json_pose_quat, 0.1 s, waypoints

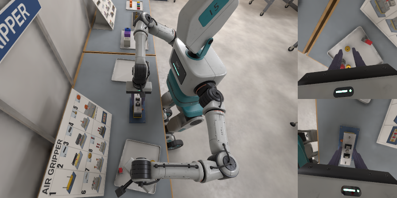R 387 98 955, 0 0 -100, 99 -17 0, 44. L 459 487 918, 0 0 -100, 60 -80 0, 41. Base. Camera 499 542 1676, -21 -52 -83, -97 22 10
{"right": {"position": [0.387, 0.098, 0.955], "rotation": [0.001, 0.766, 0.643, -0.001], "gripper": 0.044}, "left": {"position": [0.459, 0.487, 0.918], "rotation": [0.001, 0.949, 0.316, 0.001], "gripper": 0.041}, "base": [0.000, 0.000, 0.000]}

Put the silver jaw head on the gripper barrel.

{"right": {"position": [0.387, 0.098, 0.954], "rotation": [0.001, 0.766, 0.643, 0.000], "gripper": 0.058}, "left": {"position": [0.459, 0.487, 0.906], "rotation": [0.000, 0.951, 0.311, 0.002]}}
